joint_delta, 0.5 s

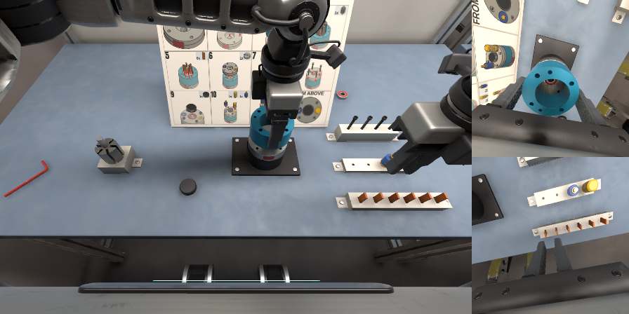R joints 101 80 -99 139 -87 90 59, 286 -276 136, 0 -1 -100, 0 -100 1, 17. L joints 97 2 -99 87 -82 82 -5, 394 -71 118, 0 0 -100, -100 -1 0, 85. Torso joints 379. Base. Head 0 57. Camera 110 0 438, 54 0 -84, 0 -100 0

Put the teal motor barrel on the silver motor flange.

L498504498508497497503490 B500500500 E500500
